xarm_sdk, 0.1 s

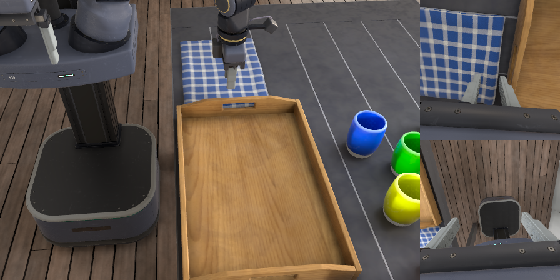R 438 79 1053, 0 0 -100, 0 -100 0, 110. L 259 482 847, -7 0 -100, 100 0 -7, 32. Camera 1054 362 1457, -69 6 -72, 8 100 1
right.set_servo_cartesian([438.2, 79.2, 1052.8, 179.9, 0.1, 0.0])
right.set_gripper_position(850)
left.set_servo_cartesian([258.8, 481.7, 847.0, -176.2, 0.0, 90.2])
left.set_gripper_position(248)

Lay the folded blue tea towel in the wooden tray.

right.set_servo_cartesian([438.3, 79.4, 1052.7, 180.0, 0.1, 0.0])
left.set_servo_cartesian([261.7, 482.4, 819.0, -176.1, 0.0, 89.8])
